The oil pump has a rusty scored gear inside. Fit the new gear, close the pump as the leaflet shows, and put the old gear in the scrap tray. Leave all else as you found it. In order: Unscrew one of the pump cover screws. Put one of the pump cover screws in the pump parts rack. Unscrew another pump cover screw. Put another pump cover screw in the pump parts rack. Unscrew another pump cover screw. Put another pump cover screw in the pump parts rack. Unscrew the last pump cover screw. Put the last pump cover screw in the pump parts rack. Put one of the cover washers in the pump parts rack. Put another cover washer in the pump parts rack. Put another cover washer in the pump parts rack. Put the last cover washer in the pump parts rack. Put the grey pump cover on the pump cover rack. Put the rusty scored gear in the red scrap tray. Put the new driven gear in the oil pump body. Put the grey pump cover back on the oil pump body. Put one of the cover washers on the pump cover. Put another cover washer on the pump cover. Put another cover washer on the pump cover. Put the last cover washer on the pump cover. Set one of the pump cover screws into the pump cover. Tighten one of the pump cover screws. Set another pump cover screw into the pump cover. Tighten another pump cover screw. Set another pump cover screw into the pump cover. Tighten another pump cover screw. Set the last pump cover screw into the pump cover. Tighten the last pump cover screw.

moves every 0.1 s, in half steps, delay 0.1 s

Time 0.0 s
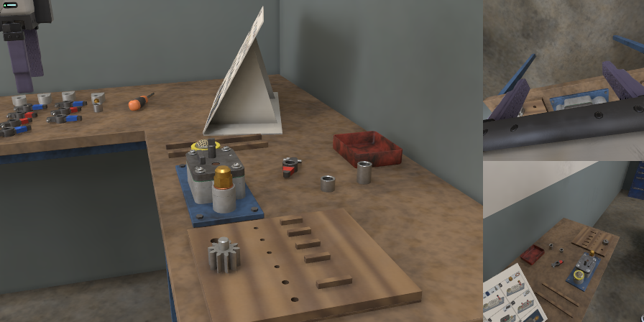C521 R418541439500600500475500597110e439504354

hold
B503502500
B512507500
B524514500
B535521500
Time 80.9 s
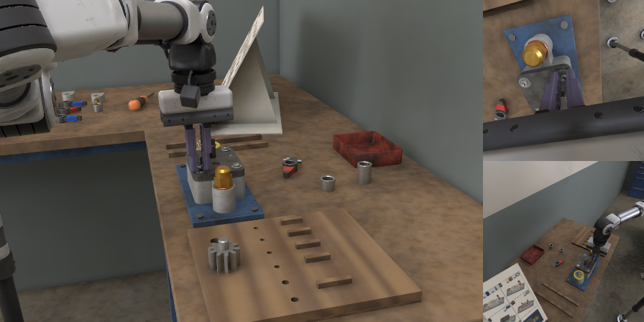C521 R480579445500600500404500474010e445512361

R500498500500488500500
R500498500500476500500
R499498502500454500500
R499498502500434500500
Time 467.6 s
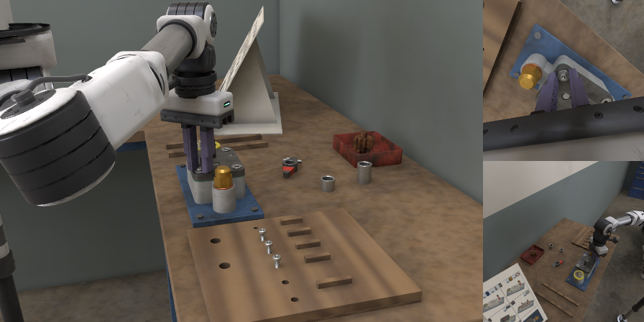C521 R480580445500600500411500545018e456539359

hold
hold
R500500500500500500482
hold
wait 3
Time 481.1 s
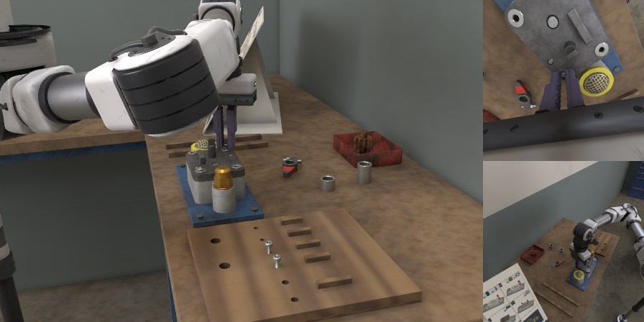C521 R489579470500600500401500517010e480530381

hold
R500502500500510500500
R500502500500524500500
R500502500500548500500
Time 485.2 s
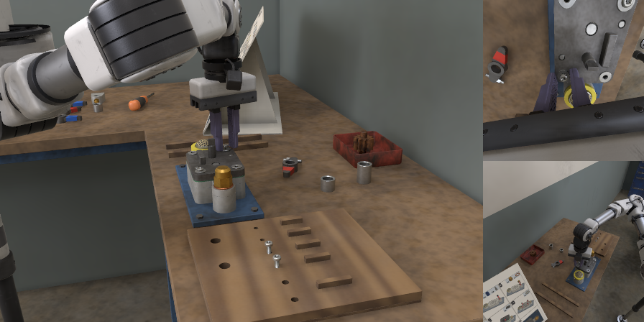C521 R489580471500600500413500451018e475516381

R500500500500488500500
R500500500500476500500
R500500500500454500500
R500500500500432500500e513532499
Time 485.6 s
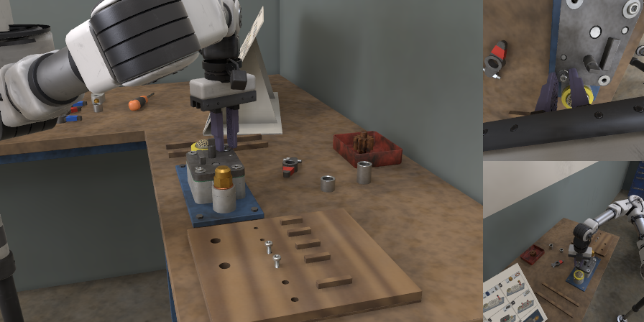C521 R489580471500600500424500436018e476518381

R500500500500412500500e515542498
R499500502500398500500e515542500
R500500500500392500500e514540502
R500500500500390500500e512540501
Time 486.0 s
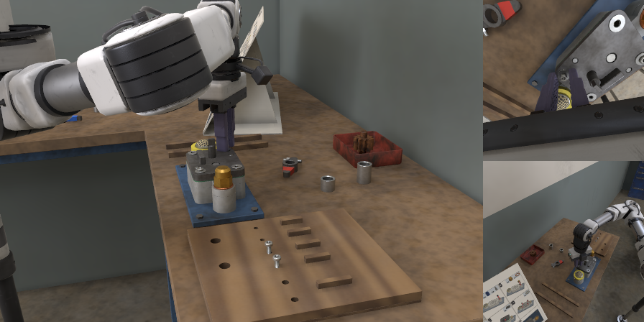C521 R489580471500600500474500403018e478524381

R500500500500390500500e512538503
R500500500500392500500e512538503
R500498500500392500500
R498500499500390500500e501504498
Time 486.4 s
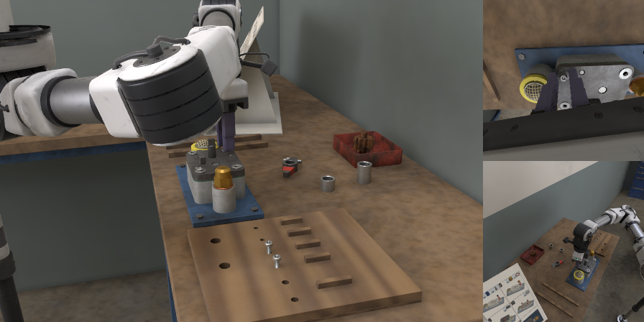C521 R489580471500600500559500419018e481534381

R500502500500390500500e498496499
R501500498500392500500
R500500500500392500500e500500500
R500500500500390500500e499494498
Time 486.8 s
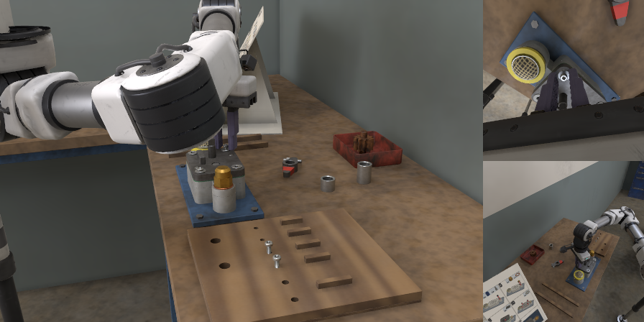C521 R489580470499600500597500476018e481535381

R500500500500390500500e501502498
R500500500500390500500e499496498
R501500498500390500500
R501500498500392500500e502508501
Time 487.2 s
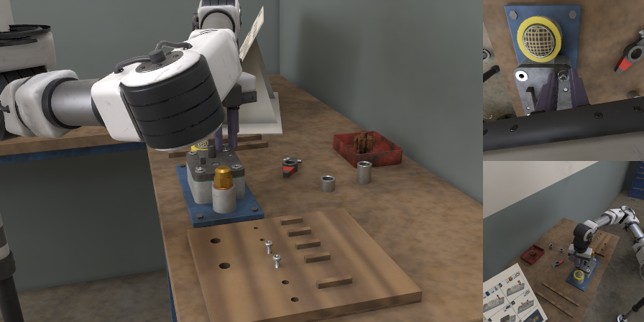C521 R489580470500600500584500554018e481534381

R500502500500392500500e498494499
R499500502500390500500e500498500
R499500502500390500500e499496502
R502500501500390500500e499494502
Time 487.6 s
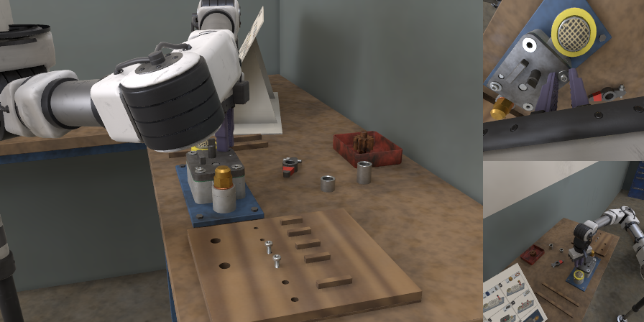C521 R489580470500600500520500598018e481534381

R501500498500392500500e502508501
R500500500500392500500e500504500
R500500500500390500500e499494502
R500500500500392500500e501506502
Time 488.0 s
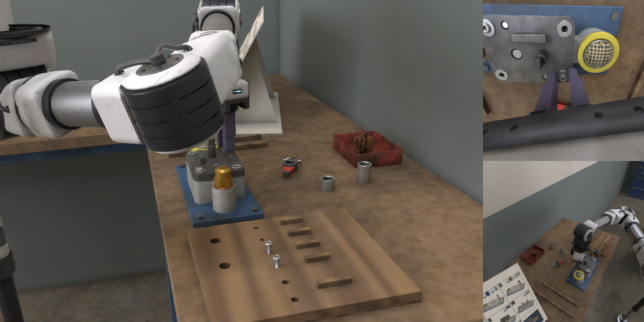C521 R489580470500600500436500577018e481534381

R500500500500402500500
R500502500500416500500
R502498501500436500500
R500498500500458500500
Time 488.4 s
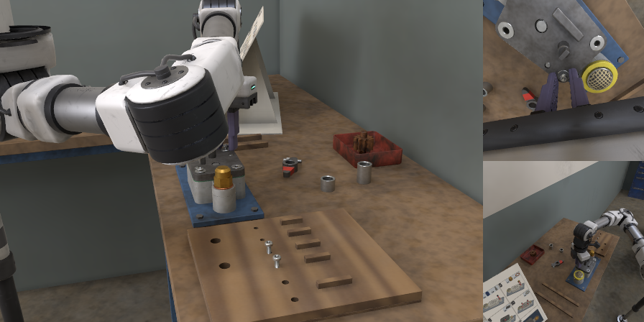C521 R489580470500600500403500526018e482539382

R500500500500480500500
hold
hold
R500500500498500499482
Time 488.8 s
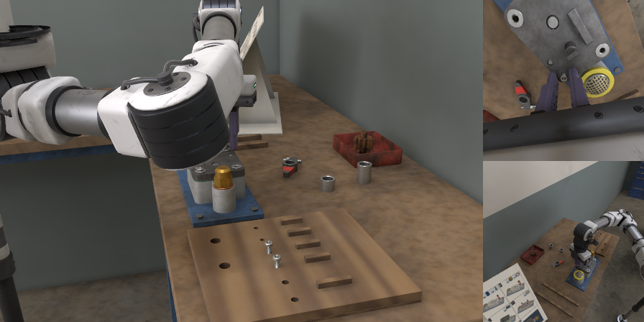C521 R489580470500600500401500517018e482540382

hold
R500500500500500500500
hold
hold
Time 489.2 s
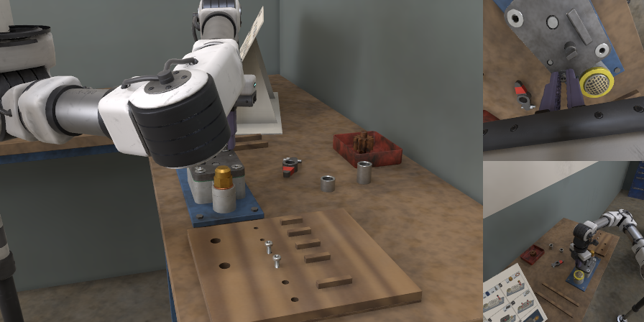C521 R489580470500600500401500517010e483539382

hold
R500500500500502500500
R500500500500510500500
R500500500500524500500
R500500500500546500500
R500500500500568500500
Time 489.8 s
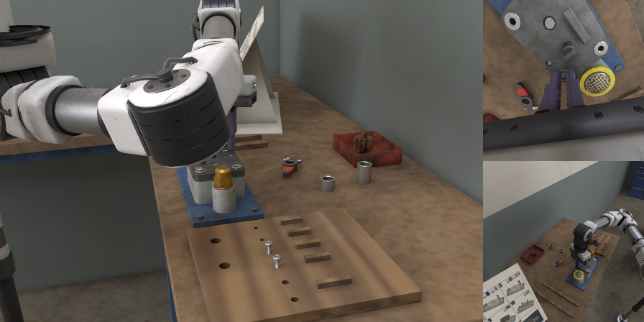C521 R489580470500600500404500529010e482538382

R500500500500588500500
R500500500500602500500
R500500500500608500500
R500500500500608500500
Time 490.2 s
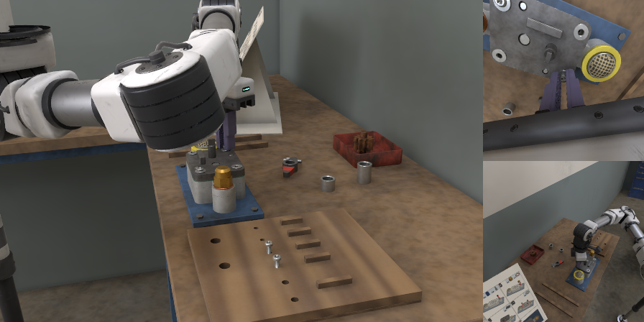C521 R489580470500600500435500576010e481533381

R500500500500608500500
R500500500500610500500
R500500500500610500500
R500500500500610500500
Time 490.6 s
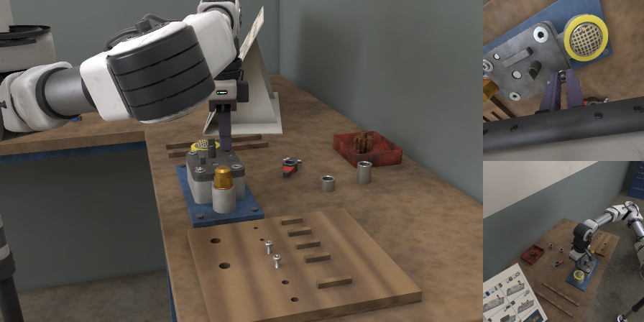C521 R489580470500600500508500600010e479525381

R500500500500610500500
R500500500500610500500e491472502
R500500500500608500500e496488501
R500500500500608500500e496490501
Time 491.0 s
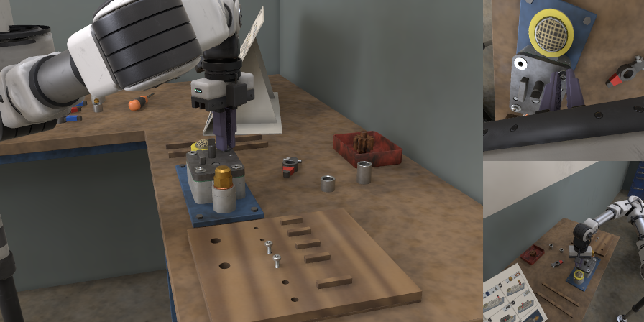C521 R489580470500600500578500563010e476518381

R500500500500610500500e500502500
R500500500500610500500e498492501
R500500500500608500500e502502501
R500500500500608500500e500498500
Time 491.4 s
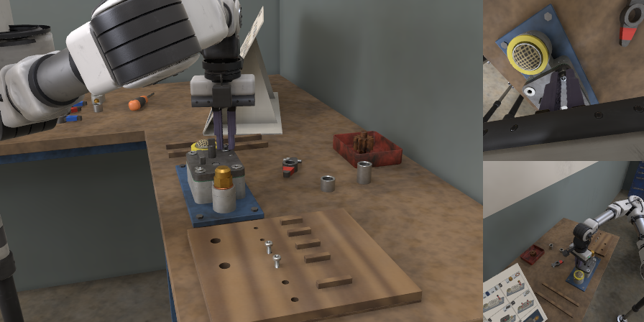C521 R489580470500600500599500488010e475517381

R500500500500610500500e504510499
R498500499500610500500e499500502
R498500499500610500500e500500500
R498500499500610500500e499498502
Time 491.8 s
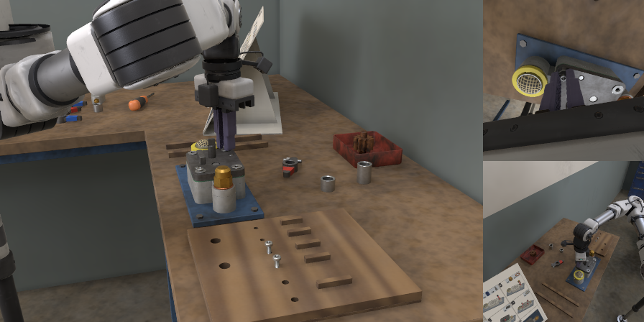C521 R489580471500600500561500421010e476517381

R498500499500608500500e502506501
R498500499499608502500e502504501
R498500499499610502500e499494502
R498500499500608500500e502502501
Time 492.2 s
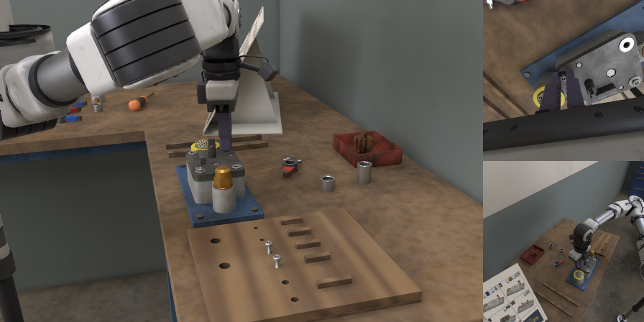C521 R489580471500600500476500403010e476517381

R498500499500598500500e498496499
R498500499500584500500e491482502
R500500500500564500500
R500500500499542502500
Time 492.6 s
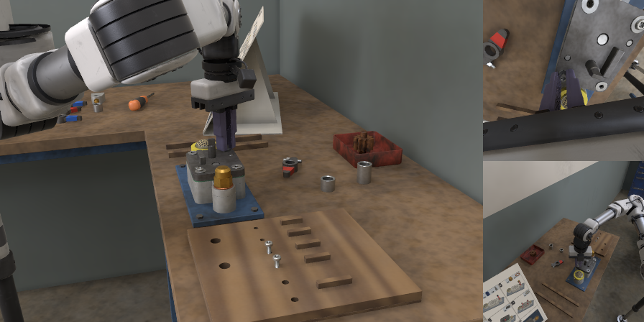C521 R489580471501600500421501439010e474514381

R500500500499520502500
R500500500500506500500
hold
hold
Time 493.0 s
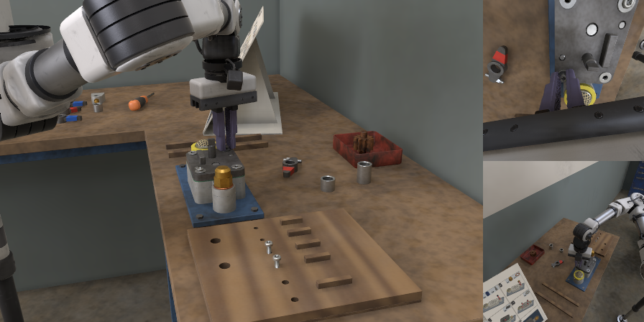C521 R489580471500600500413500451010e474513382

R500500500500500500514
R500500500500500500508
hold
hold
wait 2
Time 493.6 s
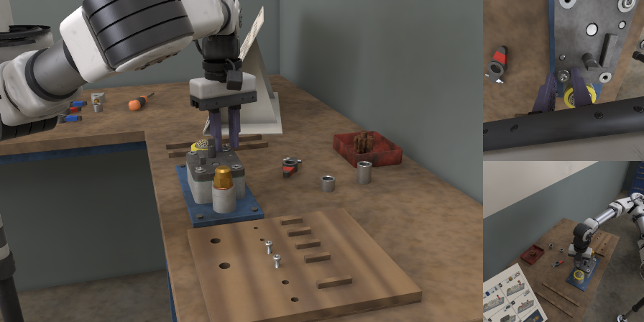C521 R489580471500600500413500451018e474513382

R500500500500494500500
R500500500500484500500
R500500500500466500500
R500500500500444500500
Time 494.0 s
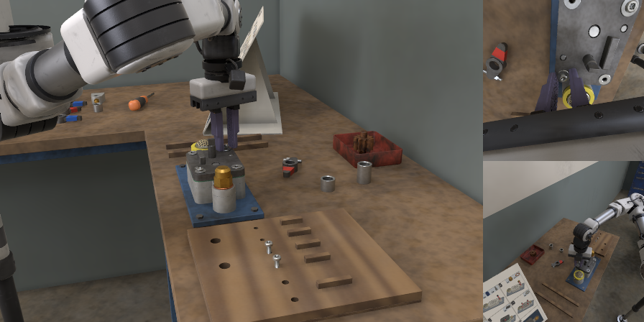C521 R489580471500600500420500440018e475514381

R500502500500422500500
R500502500500404500500
R500500500500394500500e518548497
R500500500500390500500
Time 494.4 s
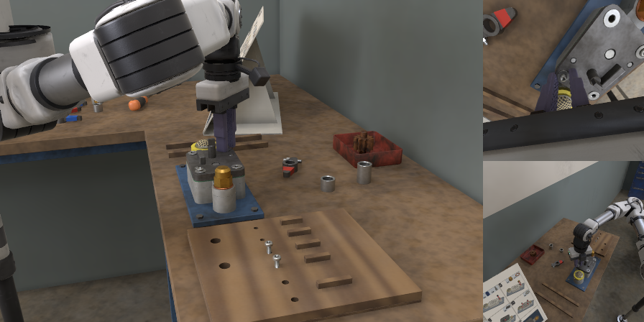C521 R489580470500600500474500404018e477522381

R500500500500390500500
R500500500500390500500
R500500500500392500500
R500500500500392500500
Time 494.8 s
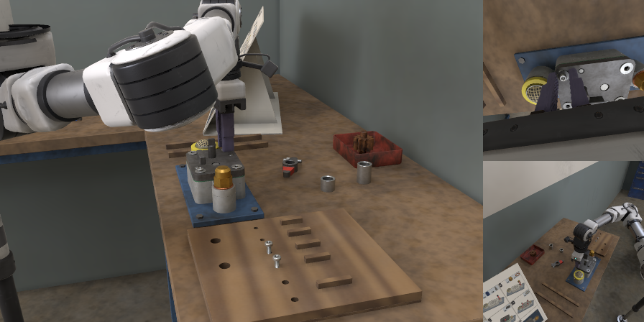C521 R489580470500600500543500410018e479529381

R499500502500390500500e513540506
R500500500500390500500e505512505
R500500500500392500500e500498500
R501498498500392500500e500504500
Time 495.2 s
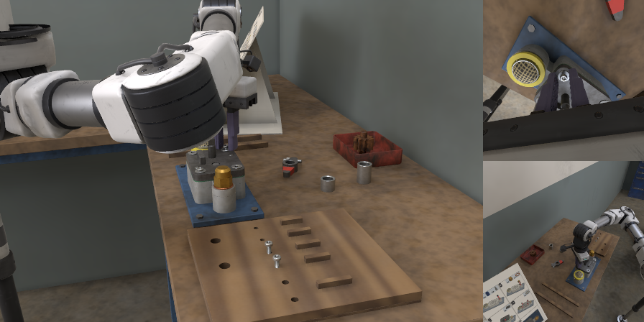C521 R489580470500600500594500467018e481535381

R500500500500390500500e498492499
R500502500500390500500e498496499
R500500500500390500500e502510501
R498500499500390500500e500500500
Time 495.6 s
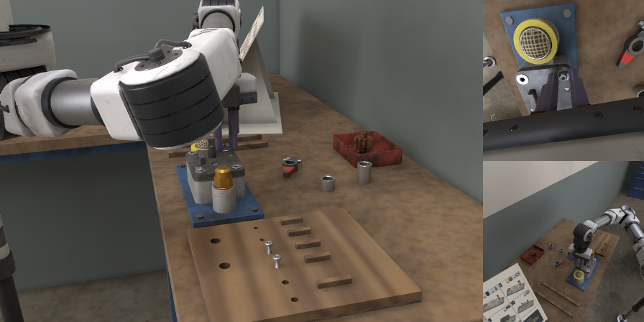C521 R489580470500600500589500545018e481534381

R500498500500392500500e500498500
R500498500500392500500e500498500
R500502500500390500500e498494499
R500500500500390500500e500502500
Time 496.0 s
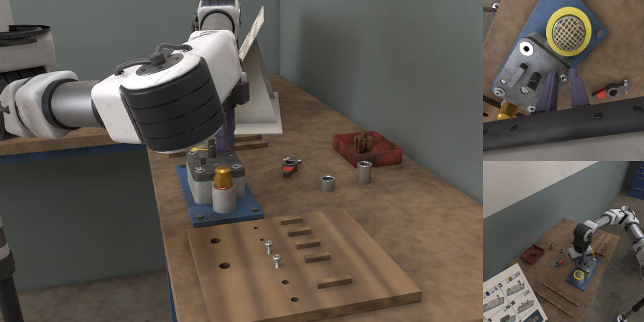C521 R489580470500600500530500595018e481535381

R500500500500390500500e502506501
R500502500500390500500e499496502
R500500500500392500500e501502502
R500500500500392500500
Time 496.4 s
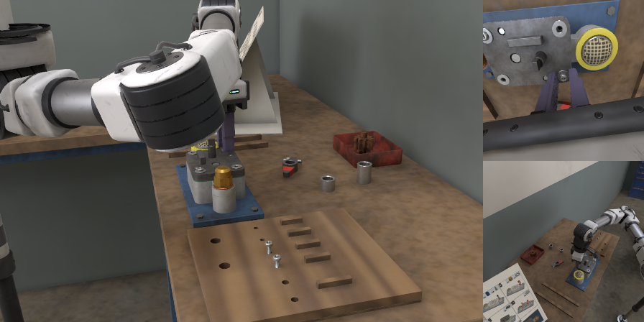C521 R489580470500600500452500588018e481534381

R502500501500396500500
R500500500500406500500
R500498500500426500500
R500500500498448499500
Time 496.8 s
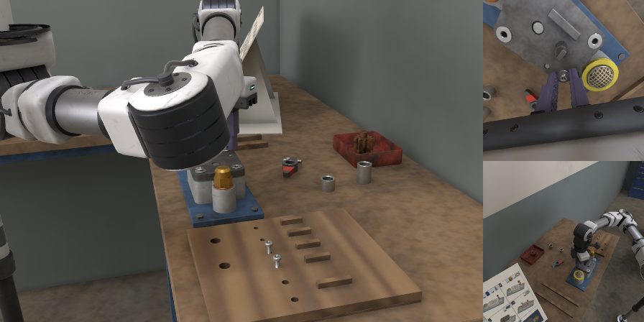C521 R489580470500600500406500535018e483540382

R500500500498470499500
R500500500500488500500
R500500500
hold
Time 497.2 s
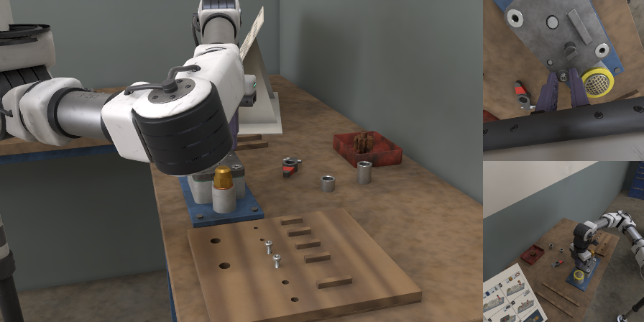C521 R489580470500600500401500517018e483542382

hold
R500500500500500500482
hold
hold
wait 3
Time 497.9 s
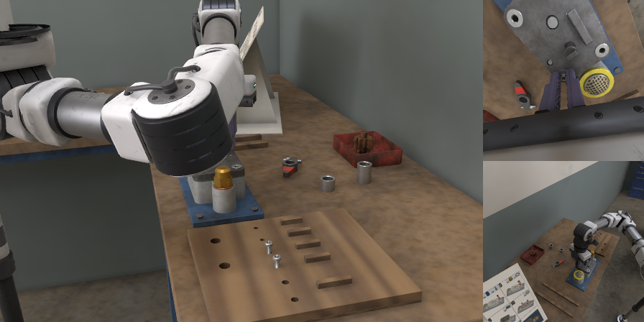C521 R489580470500600500401500517010e483542383

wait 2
R500500500500506500500
R500500500500516500500
R500500500500536500500
R498500499500558500500
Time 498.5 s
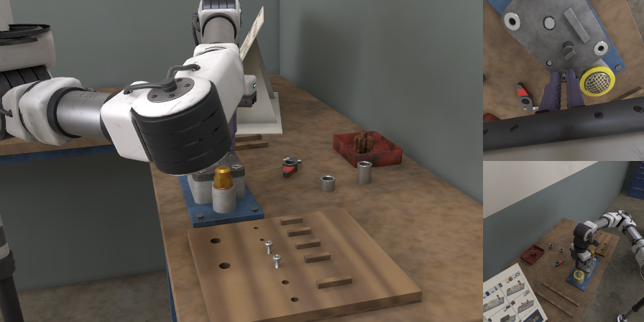C521 R489580470500600500403500525010e483542382

R500500500500578500500
R500502500500594500500
R500502500500604500500
R500502500500608500500
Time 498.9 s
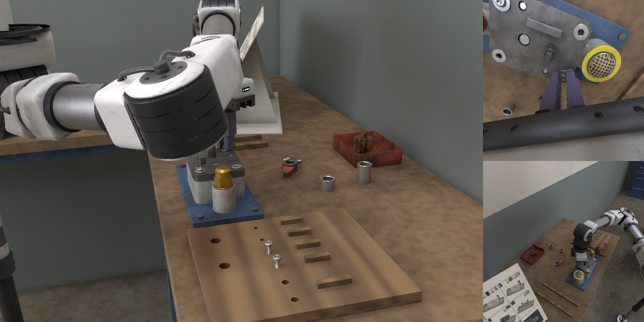C521 R489580470500600500434500575010e482537382

R500502500500610500500
R500502500500610500500
R500502500500610500500
R500502500500610500500
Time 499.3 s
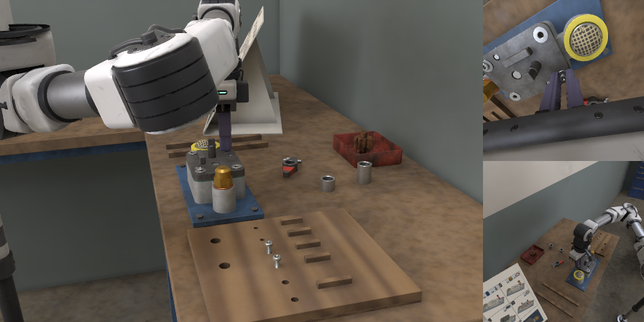C521 R489580470500600500519500598010e479527381

R500502500500608500500
R500502500500608500500e484452500
R500502500500610500500
R500500500500610500500e487470501
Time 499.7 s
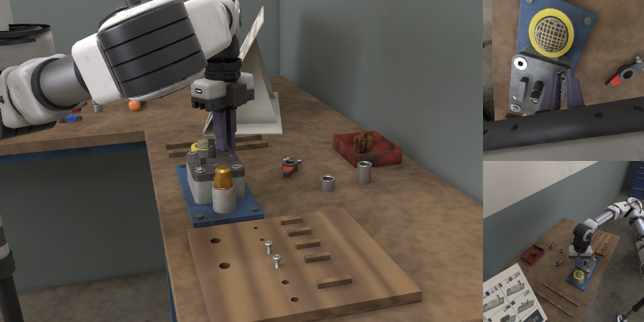C521 R489580470500600500577500563010e477521381

R500500500500610500500e496494499
R500500500500608500500e501504498
R500500500500608500500e502506499
R500500500500610500500e498494501
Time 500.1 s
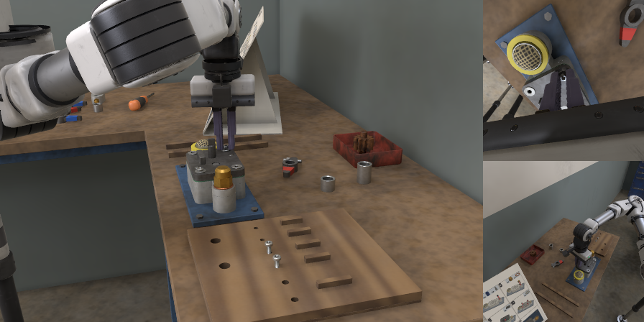C521 R489580470500600500599500489010e476517381

R500500500500610500500e500502500
R500500500500610500500e498494499
R500500500500608500500e502502499
R500500500500608500500e500498500
